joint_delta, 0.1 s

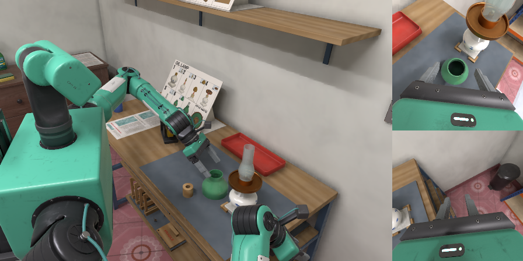R joints 47 45 -42 127 -146 93 52, 597 -221 168, 70 4 -71, 5 -100 0, 37. L joints 86 70 -98 137 55 -49 -138, 494 205 126, 53 -40 -75, -60 -80 0, 88. Torso joints 580. Camera 220 -636 821, 21 83 -52, 97 -24 1

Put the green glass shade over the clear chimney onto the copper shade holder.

L477480494482468510514500
